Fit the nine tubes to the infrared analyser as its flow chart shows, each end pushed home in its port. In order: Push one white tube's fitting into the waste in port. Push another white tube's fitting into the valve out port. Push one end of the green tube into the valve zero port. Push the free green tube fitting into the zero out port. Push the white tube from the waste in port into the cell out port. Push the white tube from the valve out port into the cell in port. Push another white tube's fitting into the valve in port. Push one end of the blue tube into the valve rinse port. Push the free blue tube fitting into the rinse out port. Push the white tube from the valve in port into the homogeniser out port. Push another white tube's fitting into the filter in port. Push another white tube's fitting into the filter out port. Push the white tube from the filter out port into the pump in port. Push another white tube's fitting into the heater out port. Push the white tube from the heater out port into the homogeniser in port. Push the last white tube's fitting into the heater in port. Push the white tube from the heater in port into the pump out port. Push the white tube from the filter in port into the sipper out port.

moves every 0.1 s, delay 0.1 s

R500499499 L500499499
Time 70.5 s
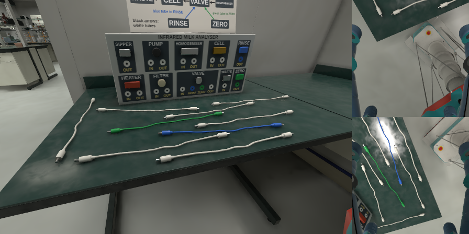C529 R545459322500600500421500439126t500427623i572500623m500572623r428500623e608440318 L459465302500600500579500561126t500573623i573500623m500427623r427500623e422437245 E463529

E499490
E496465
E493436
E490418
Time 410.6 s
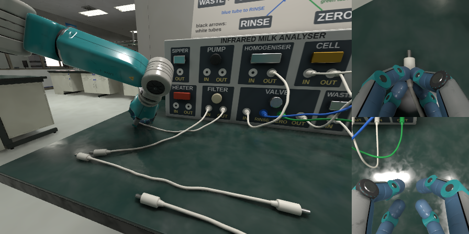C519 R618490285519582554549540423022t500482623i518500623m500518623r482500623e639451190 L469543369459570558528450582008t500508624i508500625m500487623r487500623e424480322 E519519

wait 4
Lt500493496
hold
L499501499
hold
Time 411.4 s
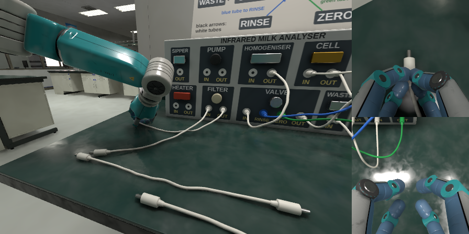C519 R618490285519582554549540423022t500482623i518500623m500518623r482500623e639451190 L469543369459570558528450582004t500506623i508500624m500488623r489500623e424481322 E519519

hold
hold
L500494499
L500488498
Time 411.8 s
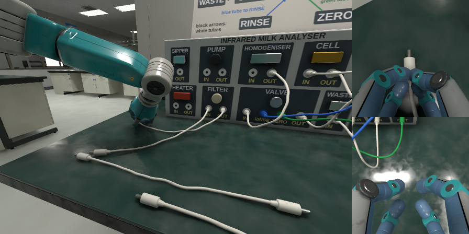C519 R618490285519582554549540423022t500482623i518500623m500518623r482500623e639451190 L469543369459570558528450582004t500506623i507500623m500489623r489500623e424481322 E519519

L501480498500504500500
L502477498500509500500
L504478498500512499500
L506481498500515500500
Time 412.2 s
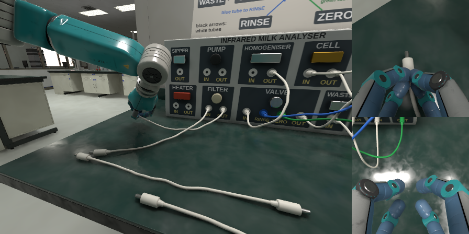C519 R618490285519582554549540423022t500482623i518500623m500518623r482500623e639451190 L470534368466571562537450578003t500505623i507500623m500489623r490500622e420475321 E519519

L506483499500516500500
L506484499500515500500
L507485499500515500500
L507486499500516500500
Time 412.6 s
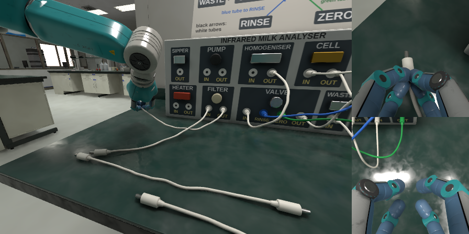C519 R618490285519582554549540423022t500482623i518500623m500518623r482500623e639451190 L473528368479571568553450569003t500505623i507500623m500489623r490500622e416471321 E519519

L507487498500516499500
L507487497500516499500
L508488496500516500500
L508488496500515500500
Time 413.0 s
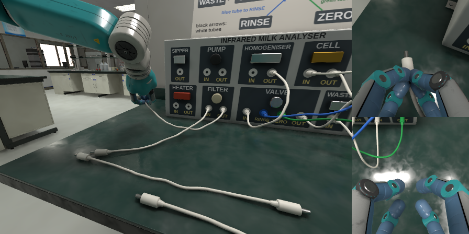C519 R618490285519582554549540423022t500482623i518500623m500518623r482500623e639451190 L477523367499571571569450552003t500505623i507500623m500489623r490500622e408467318 E519519

L507489495500515500500
L507490494500516500500e489491495
Re500500500 L507490494500516500500
L507490494500515500500
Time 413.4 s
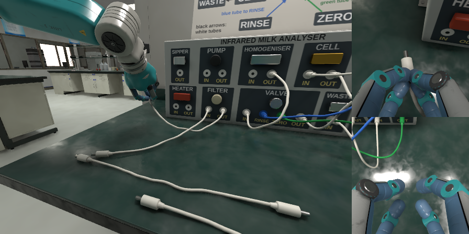C519 R618491285519582554549540423022t500482623i518500623m500518623r482500623e639452190 L481521365513571570579450536003t500505623i507500623m500489623r490500622e405466317 E519519

L508492494499515500500
L509489494500516499500e491490495
Re500500500 L508490494500516499500
L507491495500516500500e492494495
